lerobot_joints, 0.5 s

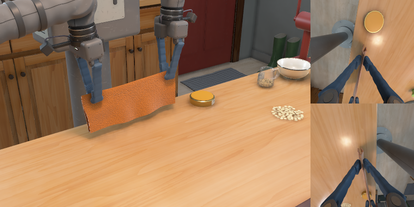R joints 80 52 -77 142 -127 113 -36, 322 -161 118, 1 9 -100, -100 3 0, 6. L joints 146 8 -145 136 134 -30 173, 329 80 118, 1 -8 -100, 100 -3 1, 7. Camera 1115 -589 548, -70 55 -46, 62 78 -1
{"right_j1.pos": 80.5, "right_j2.pos": 52.3, "right_j3.pos": -77.4, "right_j4.pos": 142.4, "right_j5.pos": -127.2, "right_j6.pos": 113.3, "right_j7.pos": -36.0, "right_grip.pos": 5, "left_j1.pos": 146.0, "left_j2.pos": 8.2, "left_j3.pos": -144.9, "left_j4.pos": 136.2, "left_j5.pos": 133.5, "left_j6.pos": -30.0, "left_j7.pos": 173.1, "left_grip.pos": 5}

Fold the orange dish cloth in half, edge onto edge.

{"right_j1.pos": 79.2, "right_j2.pos": 50.9, "right_j3.pos": -79.5, "right_j4.pos": 133.8, "right_j5.pos": -124.8, "right_j6.pos": 112.6, "right_j7.pos": -42.4, "right_grip.pos": 6, "left_j1.pos": 137.3, "left_j2.pos": 12.2, "left_j3.pos": -143.7, "left_j4.pos": 127.6, "left_j5.pos": 140.5, "left_j6.pos": -40.0, "left_j7.pos": 167.0, "left_grip.pos": 6}
